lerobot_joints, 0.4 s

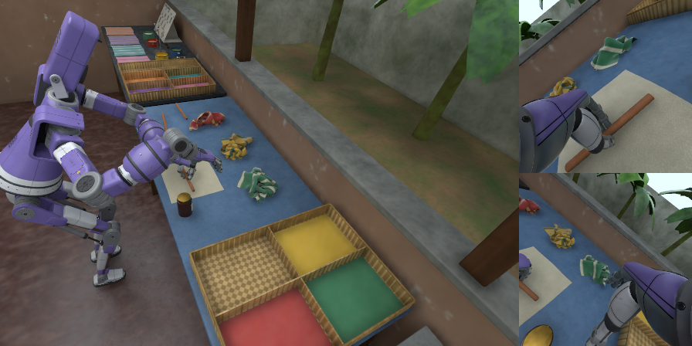R joints 94 80 -40 93 86 -77 1, 519 -441 263, 0 0 -100, 98 17 0, 96, tips 15 -12 123, 21 106 124, 4 106 125, -13 107 122. L joints 94 -7 -86 76 27 -83 79, 517 -182 18, 0 1 -100, -100 10 0, 12, tips 15 -31 124, 21 -59 125, 5 -57 125, -12 -55 122. Torso joints 376. Base. Camera 257 -1255 1025, 41 63 -66, 88 -45 11
{"right_j1.pos": 93.6, "right_j2.pos": 79.5, "right_j3.pos": -40.1, "right_j4.pos": 93.5, "right_j5.pos": 85.5, "right_j6.pos": -76.5, "right_j7.pos": 0.9, "right_grip.pos": 100, "right_thumb_x.pos": 15.1, "right_thumb_y.pos": -12.0, "right_thumb_z.pos": 123.1, "right_index_x.pos": 21.1, "right_index_y.pos": 105.7, "right_index_z.pos": 124.2, "right_middle_x.pos": 4.0, "right_middle_y.pos": 106.3, "right_middle_z.pos": 125.3, "right_ring_x.pos": -12.5, "right_ring_y.pos": 106.8, "right_ring_z.pos": 121.6, "left_j1.pos": 94.4, "left_j2.pos": -7.4, "left_j3.pos": -86.5, "left_j4.pos": 76.1, "left_j5.pos": 27.0, "left_j6.pos": -82.7, "left_j7.pos": 79.2, "left_grip.pos": 13, "left_thumb_x.pos": 15.2, "left_thumb_y.pos": -30.5, "left_thumb_z.pos": 124.3, "left_index_x.pos": 20.6, "left_index_y.pos": -58.7, "left_index_z.pos": 125.3, "left_middle_x.pos": 4.5, "left_middle_y.pos": -57.2, "left_middle_z.pos": 124.8, "left_ring_x.pos": -12.1, "left_ring_y.pos": -55.1, "left_ring_z.pos": 121.6, "t1.pos": 375.7, "forward.pos": 0.0, "left.pos": 0.0, "turn_left.pos": 0.0}

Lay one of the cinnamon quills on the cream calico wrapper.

{"right_j1.pos": 93.5, "right_j2.pos": 79.5, "right_j3.pos": -40.1, "right_j4.pos": 93.5, "right_j5.pos": 85.5, "right_j6.pos": -76.5, "right_j7.pos": 0.9, "right_grip.pos": 100, "right_thumb_x.pos": 14.9, "right_thumb_y.pos": -11.9, "right_thumb_z.pos": 123.1, "right_index_x.pos": 21.1, "right_index_y.pos": 105.6, "right_index_z.pos": 124.3, "right_middle_x.pos": 3.9, "right_middle_y.pos": 106.2, "right_middle_z.pos": 125.3, "right_ring_x.pos": -12.6, "right_ring_y.pos": 106.7, "right_ring_z.pos": 121.6, "left_j1.pos": 94.4, "left_j2.pos": -7.4, "left_j3.pos": -86.4, "left_j4.pos": 76.1, "left_j5.pos": 27.0, "left_j6.pos": -82.7, "left_j7.pos": 79.2, "left_grip.pos": 11, "left_thumb_x.pos": 15.1, "left_thumb_y.pos": -30.3, "left_thumb_z.pos": 123.5, "left_index_x.pos": 20.6, "left_index_y.pos": -59.6, "left_index_z.pos": 125.4, "left_middle_x.pos": 4.6, "left_middle_y.pos": -58.2, "left_middle_z.pos": 124.9, "left_ring_x.pos": -12.2, "left_ring_y.pos": -56.2, "left_ring_z.pos": 121.5, "t1.pos": 375.7, "forward.pos": 0.0, "left.pos": 0.3, "turn_left.pos": 0.0}
